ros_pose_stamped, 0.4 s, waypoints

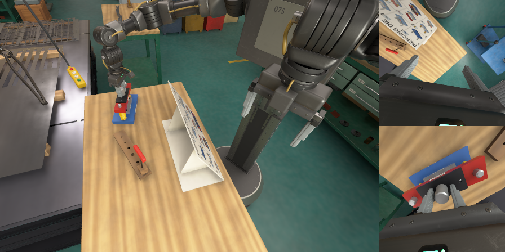R 475 -593 980, 0 0 -100, 84 55 0, 40. L 510 132 1336, -1 0 -100, 0 100 0, 110. Base. Camera 844 169 1635, -52 -40 -76, -67 74 6
right_pose: {position: {x: 0.4753, y: -0.5925, z: 0.9799}, orientation: {x: 0.476, y: 0.879, z: -0.001, w: 0.001}}
right_gripper: {position: 0.0395}
left_pose: {position: {x: 0.5104, y: 0.1317, z: 1.3356}, orientation: {x: 0.002, y: -1.000, z: 0.000, w: 0.003}}
left_gripper: {position: 0.1100}
base: {forward: 0.0000, left: 0.0000, turn_left: 0.000}

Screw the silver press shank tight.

right_pose: {position: {x: 0.4742, y: -0.5920, z: 0.9810}, orientation: {x: 0.389, y: 0.921, z: 0.002, w: -0.003}}
left_pose: {position: {x: 0.5104, y: 0.1317, z: 1.3355}, orientation: {x: 0.002, y: -1.000, z: 0.000, w: 0.003}}
